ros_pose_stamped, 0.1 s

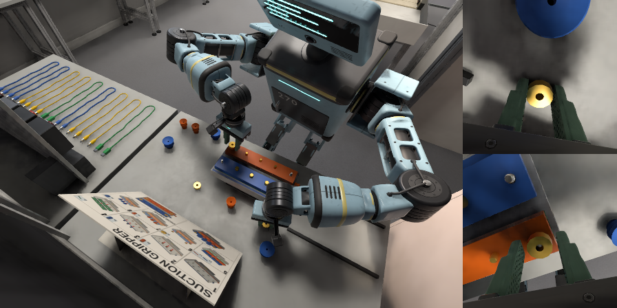R 434 -76 120, 0 0 -100, 5 -100 0, 37. L 548 179 15, -1 0 -100, 47 -88 0, 27. Base. Camera 807 221 729, -45 -36 -82, -66 75 3
right_pose: {position: {x: 0.4340, y: -0.0764, z: 0.1199}, orientation: {x: 1.000, y: 0.023, z: -0.001, w: 0.001}}
right_gripper: {position: 0.0372}
left_pose: {position: {x: 0.5481, y: 0.1794, z: 0.0146}, orientation: {x: 0.970, y: 0.242, z: -0.004, w: 0.000}}
left_gripper: {position: 0.0268}
base: {forward: 0.0000, left: 0.0000, turn_left: 0.000}

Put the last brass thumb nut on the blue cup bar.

right_pose: {position: {x: 0.4546, y: -0.0782, z: 0.1381}, orientation: {x: 0.999, y: 0.045, z: 0.000, w: 0.001}}
left_pose: {position: {x: 0.5480, y: 0.1795, z: 0.0146}, orientation: {x: 0.970, y: 0.241, z: -0.003, w: 0.001}}
left_gripper: {position: 0.0162}
base: {forward: 0.0000, left: -0.0001, turn_left: 0.000}
